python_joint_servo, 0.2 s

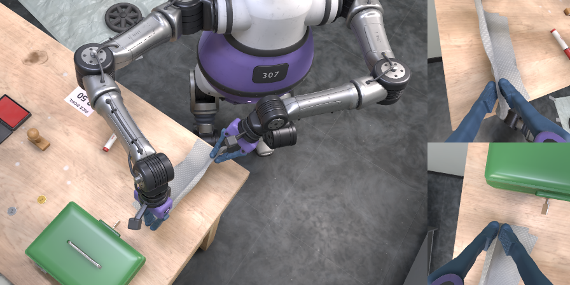R joints 107 53 -103 79 87 -81 -105, 610 -420 85, 27 -11 -96, -75 -65 -14, 2. L joints 98 -3 -94 83 -89 46 47, 447 -227 78, 14 -64 -76, -70 -60 37, 2. Torso joints 153. Camera 878 -371 1108, -41 12 -90, 16 98 6
right.servo_j([1.866, 0.931, -1.799, 1.376, 1.527, -1.412, -1.826])
right.gripper.move(0.002)
left.servo_j([1.711, -0.051, -1.646, 1.457, -1.553, 0.806, 0.815])
left.gripper.move(0.002)
torso.move(0.153)

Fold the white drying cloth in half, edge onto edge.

right.servo_j([1.801, 0.886, -1.791, 1.339, 1.510, -1.331, -1.801])
right.gripper.move(0.000)
left.servo_j([1.648, -0.004, -1.658, 1.446, -1.543, 0.776, 0.740])
left.gripper.move(0.000)
